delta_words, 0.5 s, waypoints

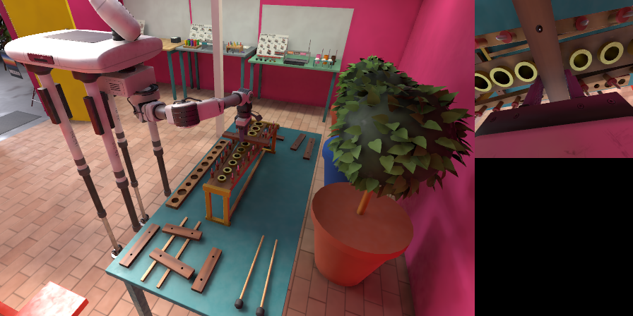R 40 672 1138, 0 100 -1, -36 -1 -93, 41. Base. Camera 933, 1 58 82, 100 -1 0

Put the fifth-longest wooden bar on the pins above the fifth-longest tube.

R left 1 down 9 away 1 tipaway 0 close 14 B500500500
